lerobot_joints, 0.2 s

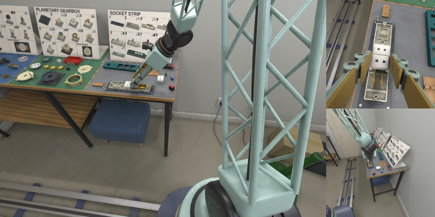R joints 7 29 127 -102 -38 -142, 706 123 67, 28 58 -77, 90 -43 0, 46. Torso joints 18. Base. Camera 53 185 591, 61 -20 -77, -32 -95 0
{"j1.pos": 7.0, "j2.pos": 29.1, "j3.pos": 127.1, "j4.pos": -101.6, "j5.pos": -38.2, "j6.pos": -142.0, "grip.pos": 26, "t1.pos": 17.8, "forward.pos": 0.0, "left.pos": 0.0, "turn_left.pos": 0.0}

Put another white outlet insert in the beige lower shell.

{"j1.pos": 7.0, "j2.pos": 29.5, "j3.pos": 127.2, "j4.pos": -100.9, "j5.pos": -38.0, "j6.pos": -142.9, "grip.pos": 21, "t1.pos": 17.8, "forward.pos": 0.1, "left.pos": 0.1, "turn_left.pos": 0.0}
